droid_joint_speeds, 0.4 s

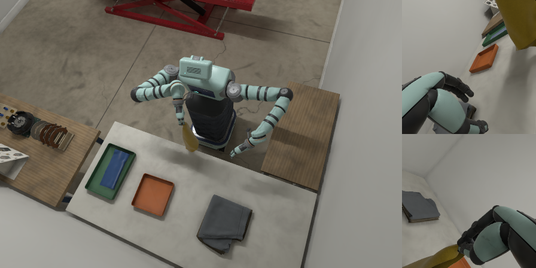R joints 119 44 -48 113 106 -118 111, 456 33 411, 34 14 -93, 86 34 37, 0, tips 12 30 103, 17 34 102, 4 34 103. L joints 92 119 -79 118 144 -42 -22, 471 356 220, 20 -16 -97, -76 60 -26, 43, tips 12 -11 104, 18 -67 105, 4 -67 105. Torso joints 172. Base. Camera 856 421 1580, -30 -21 -93, -35 93 -10

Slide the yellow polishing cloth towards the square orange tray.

[0.00, -0.01, 0.00, -0.01, -0.01, 0.00, -0.01, 1.00, 0.000, 0.000, 0.000, 0.000, 0.000, 0.000, 0.000, 0.000, 0.000, 0.00, -0.01, -0.01, -0.01, 0.01, 0.00, -0.01, 0.46, 0.000, 0.000, 0.000, 0.000, 0.000, 0.000, 0.000, 0.000, 0.000, 0.000, 0.000, 0.000, 0.000]
